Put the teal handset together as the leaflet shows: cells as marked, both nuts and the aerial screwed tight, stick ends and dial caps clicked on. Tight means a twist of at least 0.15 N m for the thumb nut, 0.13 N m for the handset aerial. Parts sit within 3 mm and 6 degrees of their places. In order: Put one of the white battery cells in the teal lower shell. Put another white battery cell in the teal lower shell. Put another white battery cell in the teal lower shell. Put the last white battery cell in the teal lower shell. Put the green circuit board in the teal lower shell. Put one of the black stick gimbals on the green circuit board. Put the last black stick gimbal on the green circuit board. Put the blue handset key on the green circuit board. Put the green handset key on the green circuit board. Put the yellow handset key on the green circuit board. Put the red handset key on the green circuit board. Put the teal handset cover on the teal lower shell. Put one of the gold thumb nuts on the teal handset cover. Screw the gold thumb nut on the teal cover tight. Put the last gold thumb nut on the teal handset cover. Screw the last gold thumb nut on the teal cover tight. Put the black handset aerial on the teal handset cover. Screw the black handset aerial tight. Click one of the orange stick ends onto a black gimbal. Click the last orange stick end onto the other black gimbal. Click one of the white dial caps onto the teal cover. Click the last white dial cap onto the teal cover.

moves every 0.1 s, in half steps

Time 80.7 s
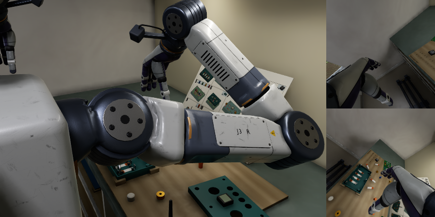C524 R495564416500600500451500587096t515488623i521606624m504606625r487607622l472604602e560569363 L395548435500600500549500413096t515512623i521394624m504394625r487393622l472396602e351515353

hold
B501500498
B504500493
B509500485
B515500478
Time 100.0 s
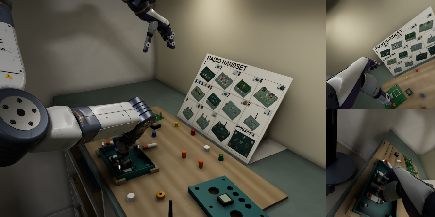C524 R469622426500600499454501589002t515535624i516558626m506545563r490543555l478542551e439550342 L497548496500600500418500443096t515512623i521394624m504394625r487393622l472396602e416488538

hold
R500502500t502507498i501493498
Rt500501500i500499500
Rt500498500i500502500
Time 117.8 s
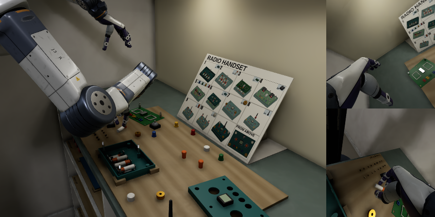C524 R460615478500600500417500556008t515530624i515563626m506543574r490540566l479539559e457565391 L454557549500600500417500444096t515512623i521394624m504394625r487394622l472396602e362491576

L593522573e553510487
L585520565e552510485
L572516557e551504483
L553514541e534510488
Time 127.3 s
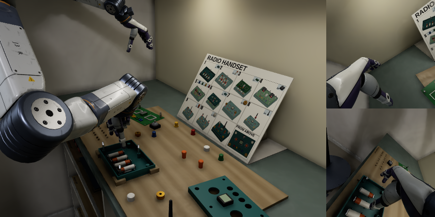C524 R463612445501600500452500588088t515492624i520602626m504588625r490540566l478539559e446555351 L474562566500600500417500444096t515512623i521394624m504394625r487394622l472396602e375494572

Ri505507498
Rm502511499
Rm501504500
Rt500504501i500498501m500497500
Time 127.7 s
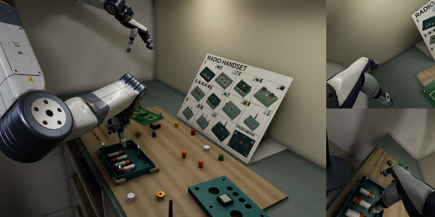C524 R463612445501600500452500588096t515488623i524604625m506606625r490540566l478539559e446555351 L474562566500600500417500444096t515512623i521394624m504394625r487394622l472396602e375494572

R501490502t500517501i500488500m500487500
R502476508i500488500
R508466537501496502500t500512500i500490499m500488500
R514468573501492502500t500512500i500488500m500488500
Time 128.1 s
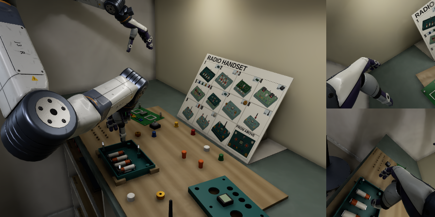C524 R463609447500600500452500588073t515505624i524592625m506593625r490540566l478539559e447555352 L474562566500600500417500444096t515512623i521394624m504394625r487394622l472396602e375494572

R524478614500490500500t500515500i500487500m500488500
R530490637500488500500i500487500m500488500
R534496650500486500500t500504500i500495500m500490500
R533498653500486500500t500502500i500495500m500495500
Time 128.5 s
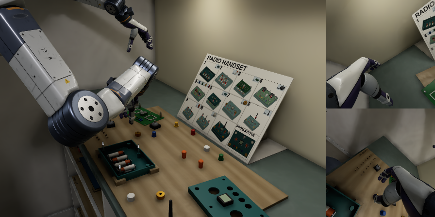C524 R469606474499600500444500583044t515518624i524577625m506576625r490540566l478539559e456563377 L475562566500600500417500444096t515512623i521394624m504394625r487394622l472396602e375494572

R532498649499486498500t500499500i500499500m500501500
R532498651502486499500t500505500i500497500m500499500r500500499l500500499
R532500649502486499500t499500500i500500501m500499500r500500501l501500500
R531504645502486499500t500504500i500498500m500496500r500500499
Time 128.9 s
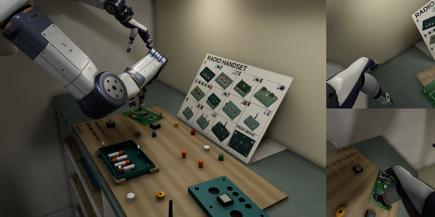C524 R475606502499600500437500577040t515520624i524575626m506575625r490540566l479539559e462562408 L474562566500600500417500444096t515512623i521394624m504394625r487394622l472396602e375494572

R527518625501488498500t500499500i500499500m500499500r500500501l500500501
R522536600501492498500
R512544559501496498500
R506538527
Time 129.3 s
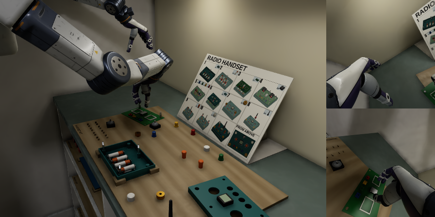C524 R478612520500600500432500574040t515519624i524574625m506574625r490540566l478539560e462554432 L474562566500600500417500444096t515512623i521394624m504394625r487394622l472396602e375494572

R504526505
R502514499502500499500
hold
hold
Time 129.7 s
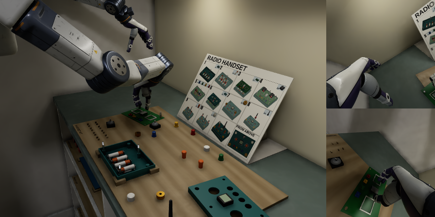C524 R479615520500600500432500574040t515519624i524574625m506574625r490540566l478539560e461554434 L475562566500600500417500444096t515512623i521394624m504394625r487394622l472396602e375494572

hold
hold
hold
R504514499t500505500i500495500m500495500
R506526500498502501500
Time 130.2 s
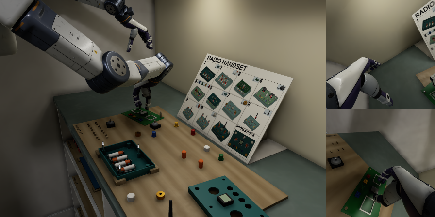C524 R479615520500600500432500574038t515520625i524573626m506573625r490540566l478539560e461554434 L474562566500600500417500444096t515512623i521394624m504394625r487394622l472396602e375494572

R504534501t500505500i500495500m500495500
R501532502t500505500i500495500m500495500
R498528501t500504500i500495500m500495500
R500520500t500505500i500494500m500495500
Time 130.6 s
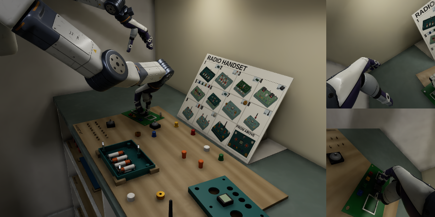C524 R479622520499600500433500574025t515526625i524566626m506566625r490540566l478539560e460554436 L474562566500600500417500444096t515512623i521394624m504394625r487394622l472396602e375494572

Rt500505500i500494500m500495500
Rt500505500i500494500m500495500
Rt500505500i500499500m500495500
Rt499500500m500495500
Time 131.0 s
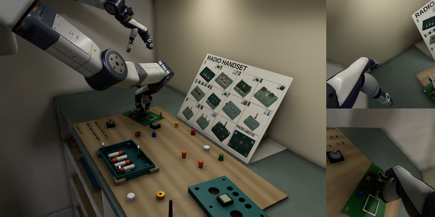C524 R479622520500600500433500574016t515530625i524562626m506561626r490540566l478539560e459554437 L474562566500600500417500444096t515512623i521394624m504394625r487394622l472396602e375494572

Rt500506498i499496499m500498499r500500499l501500499
Rt501514496i499492498m500495497r500500497l501500497
Rt502521493i499489497m499492496
Rt502521493i499489496m499491496r500500497l501500497
Rt502521493i498488496m499490496r500500497l501500497
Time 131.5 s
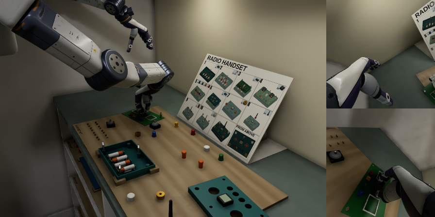C524 R479623520500600500433500574013t515532624i524560626m506560625r490540563l479539557e459554437 L475562566500600500417500444096t515512623i521394624m504394625r487394622l472396602e375494572

R500494500r500500497
R499478498m500491496r500500497l500500498
R499454488i498489496r500500497l500500498
R497430466500502500500
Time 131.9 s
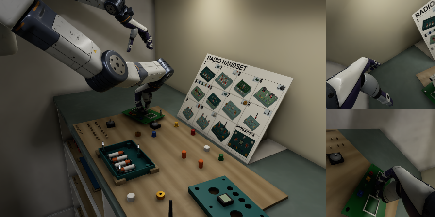C524 R479619520500600500433500574013t515532625i524559626m506560625r490540560l479539554e460554435 L475562566500600500417500444096t515512623i521394624m504394625r487394622l472396602e375494572

R496420435500504500500r500501498l500501498
R494426404500506500500
R490446382500508500500
R488468370501510502500r499501499l500501499
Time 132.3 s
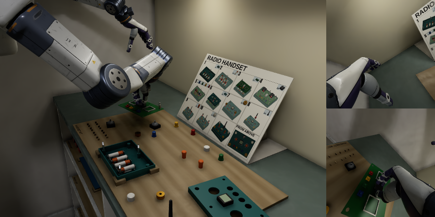C524 R478605504501600500436500577013t515532625i524559626m506560625r491541558l479540552e463560414 L475562566500600500417500444096t515512623i521394624m504394625r487394622l472396602e375494572

R487484366499510502500
R489496366499510502500
R489500366499510502500r500501499l500501499
R489502364501510502500
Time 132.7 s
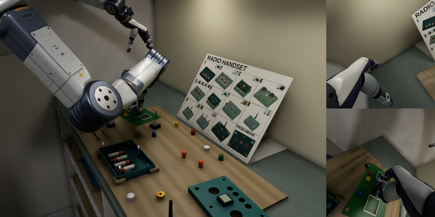C524 R476603482500600500440500580013t515532625i524559626m506560625r490541557l478541551e461562387 L475562566500600500417500444096t515512623i521394624m504394625r487394622l472396602e375494572

R489500366500510500500
R489500364498510501500
R489500364498510501500
R488500368499510502500
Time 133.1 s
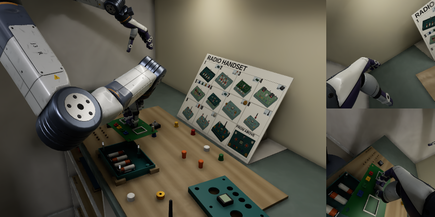C524 R474603453500600500446500584013t515532625i524559626m506560625r490542556l478542551e455556361 L475562566500600500417500444096t515512623i521394624m504394625r487394622l472396602e375494572

R490504378500508500500
R492512398500506500500
R494518427500504500500
R497520459
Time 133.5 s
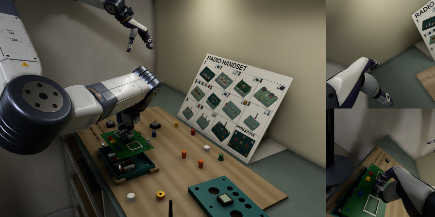C524 R472605434500600500450500587013t515532625i524559626m506560625r490542556l478542551e448545343 L474562566500600500417500444096t515512623i521394624m504394625r487394622l472396602e375494572

R498516486498502501500
R501512498
R500508500
hold
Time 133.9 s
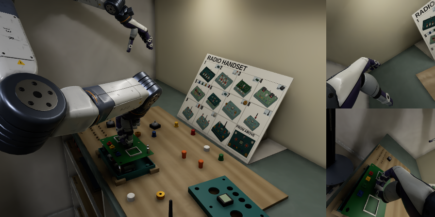C524 R472608431500600500451500587013t515532625i524559626m506560625r490542556l478542551e447545342 L475562566500600500417500444096t515512623i521394624m504394625r487394622l472396602e375494572

hold
R500500500
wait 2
R499502502
R497506503501502502500t503522492r500501499
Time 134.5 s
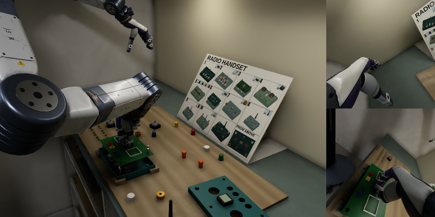C524 R472608431500600500451500587013t515532625i524559626m506560625r490542556l478542551e447545343 L475562566500600500417500444096t515512623i521394624m504394625r487394622l472396602e375494572

R495508504
R497510503
R499510502
R501512502
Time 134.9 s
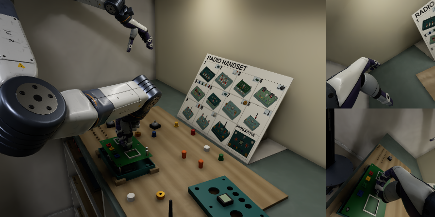C524 R471610432499600500452500588013t515532624i524559626m506560625r490543556l478542550e447546343 L474562566500600500417500444096t515512623i521394624m504394625r487394622l472396602e375494572

R500512500
R500512500
R500512500
R500512500
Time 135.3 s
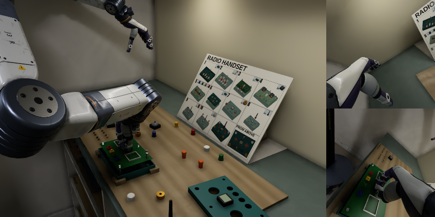C524 R471612432499600500452500588013t516532624i524559626m506560625r490543556l478542550e446547344 L474562566500600500417500444096t515512623i521394624m504394625r487394622l472396602e375494572

R500512500
R500510500
R500512500
R500512500
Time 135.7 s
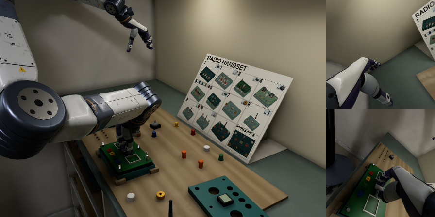C524 R471615432499600500452500588013t516532624i524559626m506560625r490543556l478542550e446548345 L475562566500600500417500444096t515512623i521394624m504394625r487394622l472396602e375494572

R500512500
R500510500
R500512500
R500512500
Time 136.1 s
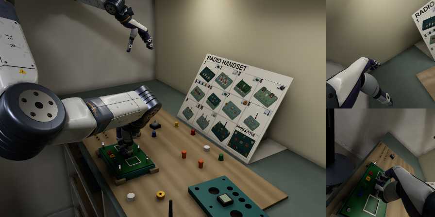C524 R471617432499600500452500588013t516532624i524559626m506560625r490543556l478542550e445549345 L474562566500600500417500444096t515512623i521394624m504394625r487394622l472396602e375494572

R500510500
hold
hold
R500500500
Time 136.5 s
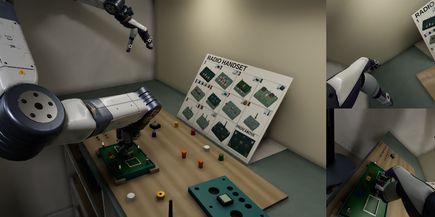C524 R471618432499600500452500588013t516532624i524559626m506560625r490543556l478542550e445550346 L474562566500600500417500444096t515512623i521394624m504394625r487394622l472396602e375494572

hold
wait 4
R500502500t502511497i499494498m500496498
Rt500499500i500499500m500499500
Rt500498500i500502500m500502500
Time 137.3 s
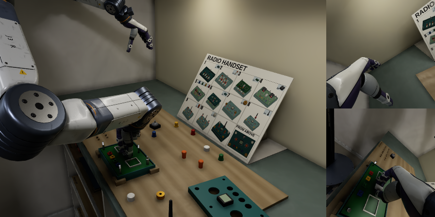C524 R471618432499600500452500588015t516530625i524560626m507560625r490543556l478542550e445550346 L474562566500600500417500444096t515512623i521394624m504394625r487394622l472396602e375494572

R500498500t500496500i500504500m500504500
R502482501500502500500t500491500i500512500m500511500r500499502l500499501
R505464511500508500500t500480499i500521499m500520500r500498506l501498505
R516448541500528500500t500485500r500499504l500499504
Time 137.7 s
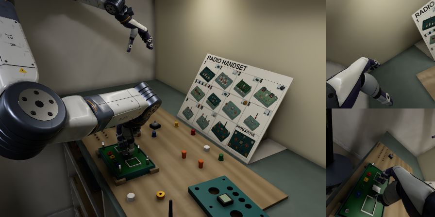C524 R472615432499600500454500589036t515521625i524572626m507572625r490541558l478541552e446549345 L475562566500600500417500444096t515512623i521394624m504394625r487394622l472396602e375494572

R528444577500550500500i499509500r500499503l501498504
R540458613500572500500t500499500m500502500r500499505l500499504
R548480632500584500500l501499504e488580591
R548496642500592500500r500500504e476598621
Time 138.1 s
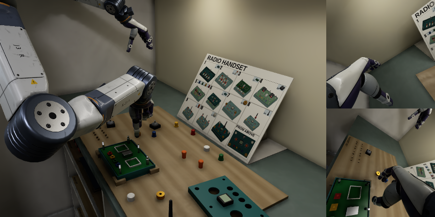C524 R480607454499600500500500600054t515512624i523581626m507581625r490540565l479539558e446557355 L475562566500600500417500444096t515512623i521394624m504394625r487394622l472396602e375494572

R551500644499594498500l500500502e466598645
R550500642499594498500l500500501e463588664
R548502640499592498500
R541516623499580498500
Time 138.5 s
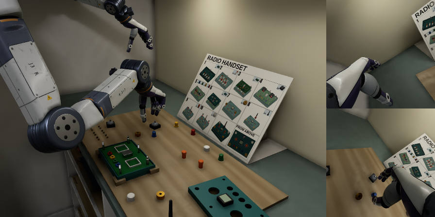C524 R488607477498600500551501586054t515513624i523581626m507581625r490540566l479539560e440573384 L474562566500600500417500444096t515512623i521394624m504394625r487394622l472396602e375494572

R532530599499564496500e474524630
R521538560499540496500e492508573
R510536528499520498500e504500528
R503526503e505498503
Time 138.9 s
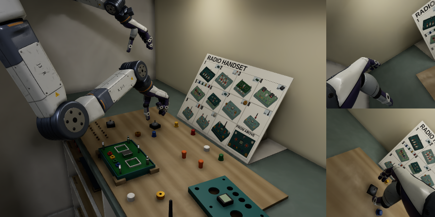C524 R493613491499600500575500566053t515513624i523581626m507581625r490540566l479539560e438576401 L474562566500600500417500444096t515512623i521394624m504394625r487394622l472396602e375494572

R499514498
hold
hold
hold
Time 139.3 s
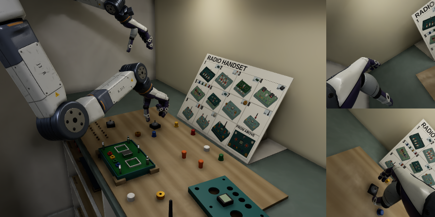C524 R493614491500600500575500566053t515513624i523581626m507581625r490540566l479539560e438576401 L474562566500600500417500444096t515512623i521394624m504394625r487394622l472396602e375494572

hold
hold
R499514498500502500500t500505500i500495500m500495500
R498526501
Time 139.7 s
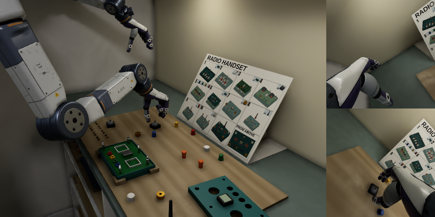C524 R493616491500600500576500565049t515515624i523578626m507578625r490540566l479539560e438576401 L475562566500600500417500444096t515512623i521394624m504394625r487394622l472396602e375494572

R498538501499502498500t500505500i500495500m500495500
R499536502t500504500i500494500m500495500
R500530500t499504500i500494500m500495500
R500520500t499504500i500494500m500495500
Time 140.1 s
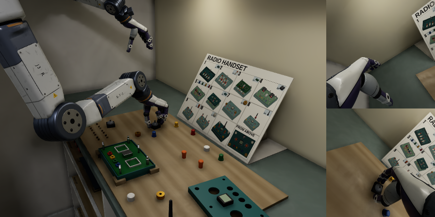C524 R493622491500600500576500565037t515520624i523571626m506572625r490540566l479539560e436577401 L474562566500600500417500444096t515512623i521394624m504394625r487394622l472396602e375494572

R499510498t500504500i500493500m500495500
Rt500504500i500493500m500495500
Rt500504500i500493500m500495500
Rt500499500i500499499m500495500
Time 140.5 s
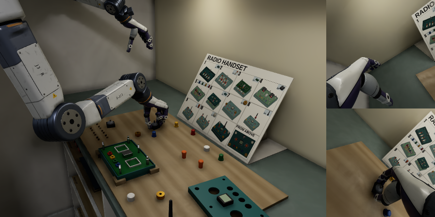C524 R492623491501600500576499565029t515522625i524565626m507567626r490540566l479539560e436577401 L474562566500600500417500444096t515512623i521394624m504394625r487394622l472396602e375494572

Rt500504499i500496499m500499499
Rt501510498i499494498m500498498r500500499l500500499
Rt501516497i499492498m500496498r500500497l501500497
Rt502517496i499492498m499494498
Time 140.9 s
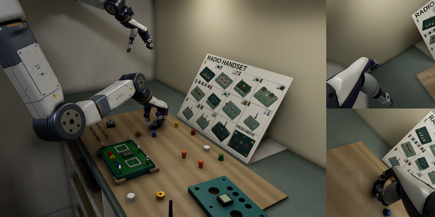C524 R492623491501600500576499565028t515523624i524565626m507566625r490540565l479539558e436577401 L474562566500600500417500444096t515512623i521394624m504394625r487394622l472396602e375494572

Rr500500497l501501497
R500490500i499491498r500500497l501500497
R500476500t502515497m500493498l500500498
R498450484500502500500i499490497r500500497l500500498
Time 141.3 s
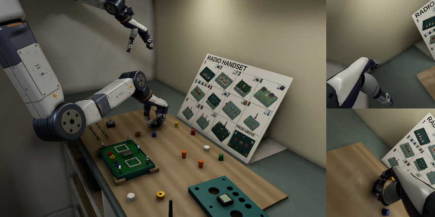C524 R492620491501600500576499565027t515523624i524565626m506566625r490540561l479539555e436577401 L475562566500600500417500444096t515512623i521394624m504394625r487394622l472396602e375494572

R492424458500504500500
R484418421500506500500r500501497l500501498
R477428388500508500500
R468452364499510502500
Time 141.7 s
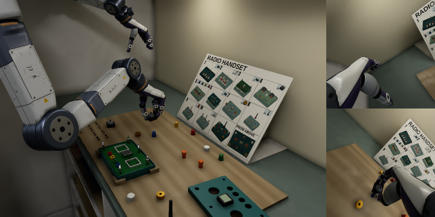C524 R490607478501600500578499562027t515523624i524564626m506566625r491541558l479540553e434577390 L474562566500600500417500444096t515512623i521394624m504394625r487394622l472396602e375494572

R466474352499512502500m500494498r499501499l500501499
R465490346498512501500
R467500347500512500500
R466504350500512500500r500501499l500501499
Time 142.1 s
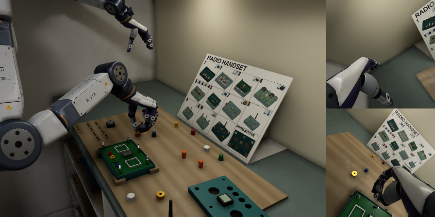C524 R484604450501600500583499556027t515523624i524564626m507566625r490542557l478541552e424572365 L475562566500600500417500444096t515512623i521394624m504394625r487394622l472396602e375494572

R466510352498512501500
R469524369498510501500
R478544400498508501500
R486550437
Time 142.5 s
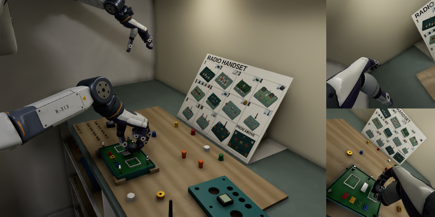C524 R478609424501600500587500550027t515523624i524564626m507566625r490542556l478542551e410560344 L474562565500600500417500444096t515512623i521394624m504394625r487394622l472396602e375494572

R495540466
R499524490
R499514498500502500500
R498508501
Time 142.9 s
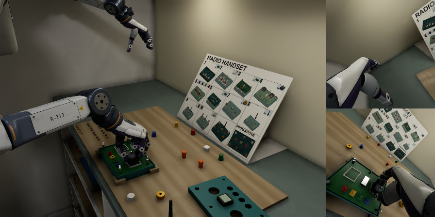C524 R477614421500600500587500549027t515523624i524564626m507566625r490542556l478542551e407558342 L475562566500600500417500444096t515512623i521394624m504394625r487394622l472396602e375494572

R500504500
hold
hold
R500502500t503516496
hold
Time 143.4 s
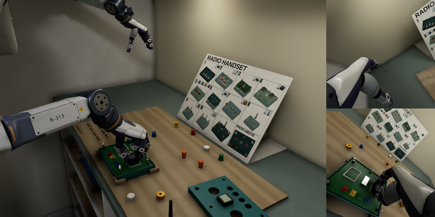C524 R477614421500600500587500549027t515523624i524564626m507566625r490542556l478542551e406559343 L475562566500600500417500444096t515512623i521394624m504394625r487394622l472396602e375494572

hold
hold
R501500502
R501504504500502500500
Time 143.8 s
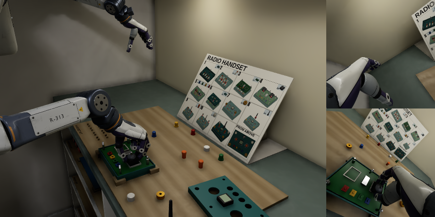C524 R477615421500600500587500549027t516523624i524564626m507566625r490542556l478542551e406559343 L474562566500600500417500444096t515512623i521394624m504394625r487394622l472396602e375494572

R502506508500506500500
R502508506500506500500
R501508504
R500508500
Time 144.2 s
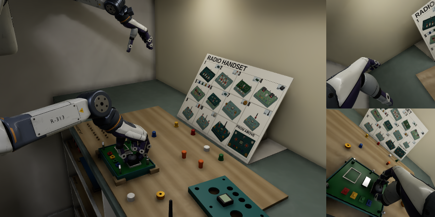C524 R478616422500600500589500546027t516523624i524564626m507566625r490542556l478542551e405561345 L474562566500600500417500444096t515512623i521394624m504394625r487394622l472396602e375494572

R500506500
R499508498
R500510500
R500500500
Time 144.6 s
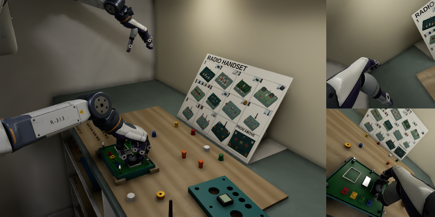C524 R478617422501600500589499546027t515523624i524564626m507566625r490542556l478542551e405561345 L474562566500600500417500444096t515512623i521394624m504394625r487394622l472396602e375494572

hold
hold
hold
hold
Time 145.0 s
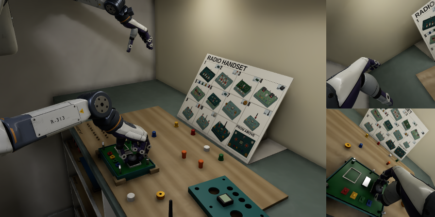C524 R478616422500600500589500546027t516523624i524564626m507566625r490542556l478542551e405561345 L474562566500600500417500444096t515512623i521394624m504394625r487394622l472396602e375494572

hold
R500498500
R500496500
R500494500
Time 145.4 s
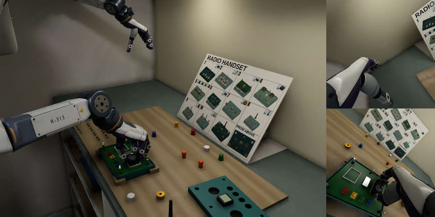C524 R478616422500600500589500546027t516523624i524564626m507566625r490542556l478542551e405561345 L475562566500600500417500444096t515512623i521394624m504394625r487394622l472396602e375494572

R500494500
hold
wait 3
R502500499
R504502499
